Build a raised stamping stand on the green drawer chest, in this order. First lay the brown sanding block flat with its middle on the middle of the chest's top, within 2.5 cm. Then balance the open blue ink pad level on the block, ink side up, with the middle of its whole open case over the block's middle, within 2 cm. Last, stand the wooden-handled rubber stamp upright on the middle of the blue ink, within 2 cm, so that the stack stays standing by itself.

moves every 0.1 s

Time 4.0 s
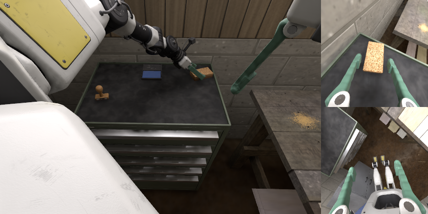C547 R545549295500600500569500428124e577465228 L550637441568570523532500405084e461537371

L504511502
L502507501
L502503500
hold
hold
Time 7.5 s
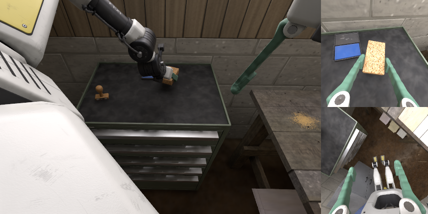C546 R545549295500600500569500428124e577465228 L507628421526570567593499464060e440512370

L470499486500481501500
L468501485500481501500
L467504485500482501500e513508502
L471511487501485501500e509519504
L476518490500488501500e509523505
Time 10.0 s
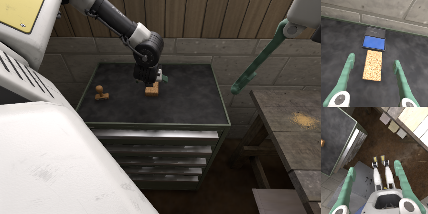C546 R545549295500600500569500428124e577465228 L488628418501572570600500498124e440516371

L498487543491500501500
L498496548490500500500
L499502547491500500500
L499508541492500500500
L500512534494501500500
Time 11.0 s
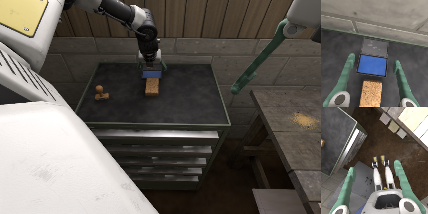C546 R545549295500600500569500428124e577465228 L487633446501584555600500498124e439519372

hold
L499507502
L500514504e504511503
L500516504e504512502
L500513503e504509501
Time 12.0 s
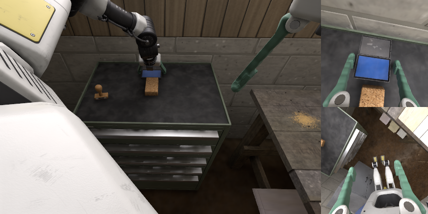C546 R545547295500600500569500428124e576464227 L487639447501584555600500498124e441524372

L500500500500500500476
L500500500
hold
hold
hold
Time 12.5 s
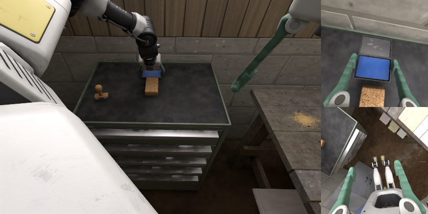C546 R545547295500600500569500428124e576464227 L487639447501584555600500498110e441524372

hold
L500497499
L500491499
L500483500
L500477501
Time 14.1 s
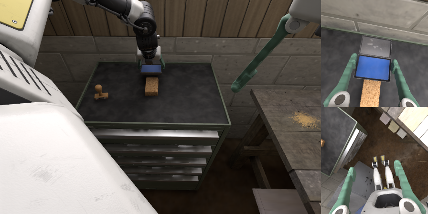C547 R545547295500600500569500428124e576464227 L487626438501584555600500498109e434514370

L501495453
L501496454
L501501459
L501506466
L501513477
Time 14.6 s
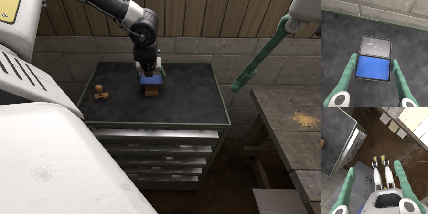C546 R545547295500600500569500428124e576464227 L488626415501584555600500498109e433510369

L501517487
L500515494
L500510499
L500505500
hold
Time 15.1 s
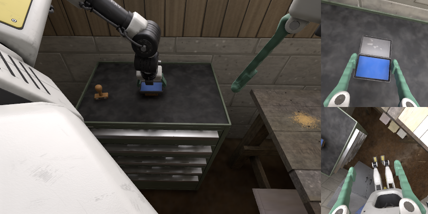C546 R545547295500600500569500428124e576464227 L488632412501584555600500498109e436513370

hold
hold
L500501500500499500515
hold
L500501500500500500500
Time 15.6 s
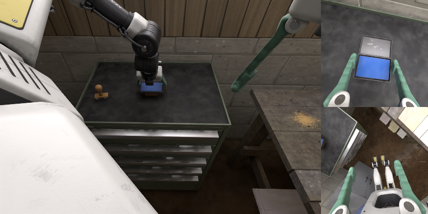C546 R545547295500600500569500428124e576464227 L488632412501584555600500499117e437513370

hold
hold
hold
L500498500
L500490501
L499480500e489491497
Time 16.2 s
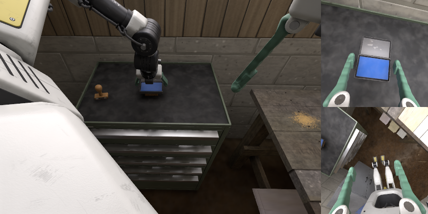C547 R545547295500600500569500428124e576464227 L488629412501584555600500499124e436512370

L495468499e481487495
L488462498499498500500
L475466495497494499500
L462475492496489499460
L456486491495485498460
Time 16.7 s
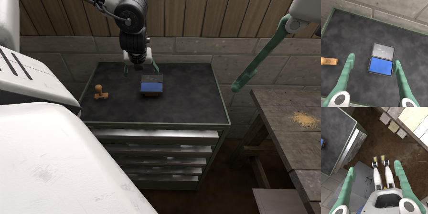C546 R545547295500600500569500428124e576464227 L475613409497586551599498510122e420505366

L454495491494484498460
L455500490494483499460
L456500490495483499460e477497490
L457500491496483500469e483488489
L456500491496483500500e487484488
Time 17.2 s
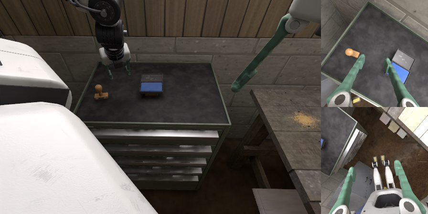C546 R545547295500600500569500428124e576464227 L451612404486591540592497540060e403505360

L454501490496482500500e487483487
L453503490496483501500e485486487
L457507491497486501500e487492489
Re497497498 L464512493498489501500e486501493
L477515495498494501500
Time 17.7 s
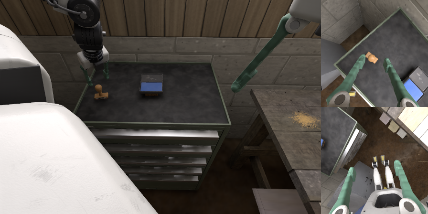C546 R545547295500600500569500428124e576464227 L429616399477593530578499562060e394501353

L490516498
L497511499
hold
hold
hold
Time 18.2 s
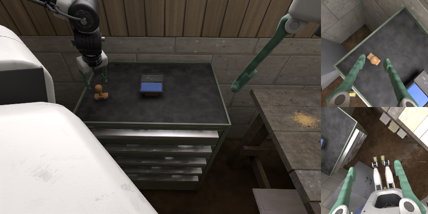C546 R545547295500600500569500428124e575463227 L428620398477593529578500563060e393504354

L500510502
L500520504500500500486
L499523503
L499520503
L499515501
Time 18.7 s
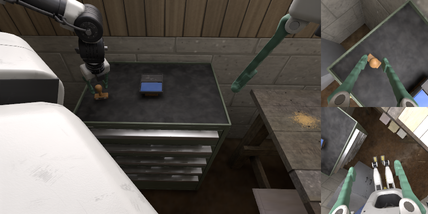C547 R545547295500600500569500428124e575463226 L427630400476593529578501563046e395509357

L500510501
hold
L500502500
hold
L500500500500500500469
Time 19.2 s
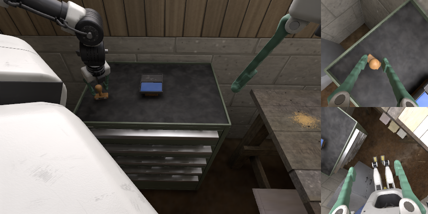C546 R545547295500600500569500428124e575463227 L427632400476593529578500563046e395511358

hold
hold
hold
hold
hold
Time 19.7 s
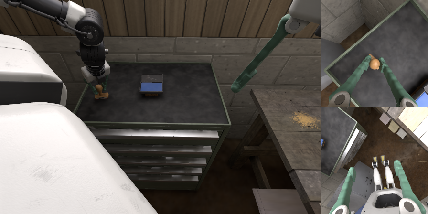C546 R545547295500600500569500428124e575463227 L427631400476593529578500563022e395510358

L500499500
L500492500
L500484500
L500474499
L500467500
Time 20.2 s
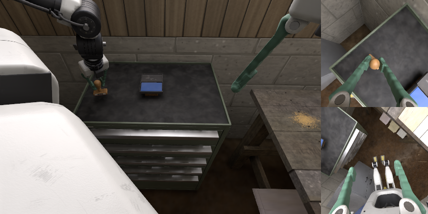C547 R545547295500600500569500428124e575463226 L428623400477593529578500562022e393507355

L500470500
L499479500
L499489500
L500496500500500500500
L500500500
hold
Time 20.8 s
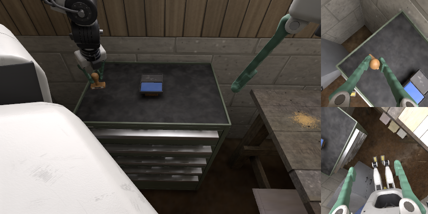C546 R545547295500600500569500428124e575463227 L428615400477593529578500562022e392502352

L502500501
L511499502
L522499503500501500500
L533498504500502500500
L541497506500503500500
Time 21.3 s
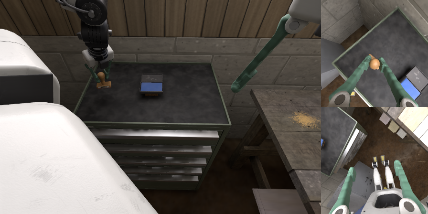C546 R545547295500600500569500428124e575463227 L436615401477593530579500561022e401499356

L548497506500503500500
L552497506500504499500
L554497507500505499500
L553497507500504499500
L552497506500504499500
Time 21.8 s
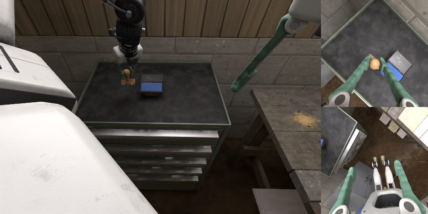C546 R545547295500600500569500428124e575463227 L464613405478593531583500556022e429493363

L549498505500504499500e540502504
L543501505500503499500e531509505
L535506505500502499500e526514506
L524512504e517520508
L515516502e510518507
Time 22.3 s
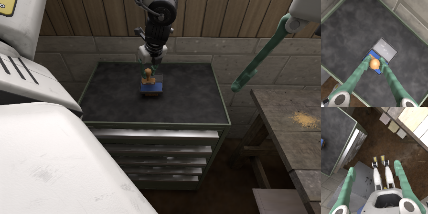C546 R545547295500600500569500428124e575463227 L485615408480593532585500552022e446499366

L506515501e505514505
L502511500e501511504
L500506500e498508503
hold
L500501500
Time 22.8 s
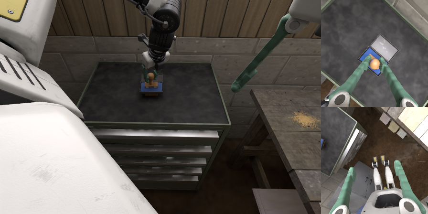C546 R545547295500600500569500428124e575463227 L487620408481593532585500552022e447504368

hold
L500501500500500500533
hold
hold
hold
hold
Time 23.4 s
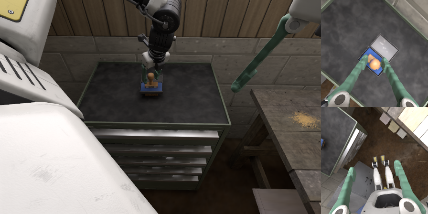C546 R545547295500600500569500428124e575463227 L487621408481593532585500552050e447504367

hold
L500499500
L501491499
L502479497
L501466492
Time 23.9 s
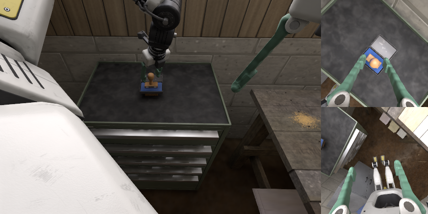C547 R545547295500600500569500428124e575463226 L487616407481593532585500552055e446501366

L497458486
L488459478
L477466470e473473486
L471475467e470475485
L469482468e473476484
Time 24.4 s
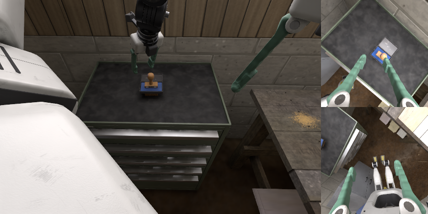C546 R545547295500600500569500428124e575463227 L479597394481593533586499552055e433487360

L474489474e480481486
L482493481
L490497489
hold
hold
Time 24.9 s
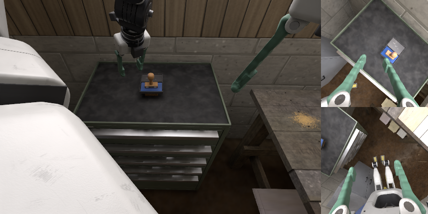C546 R545547295500600500569500428124e575463227 L471593385481593532586499552055e425482356

L500500500
hold
hold
hold
hold
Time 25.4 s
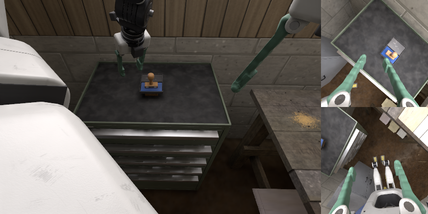C546 R545547295500600500569500428124e575463227 L471593385481593532585500552055e426482356

hold
hold
hold
hold
hold
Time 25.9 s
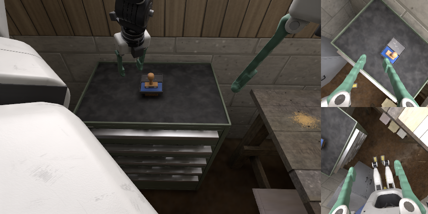C546 R545547295500600500569500428124e575463227 L471593385481593532585500552055e426482356

done
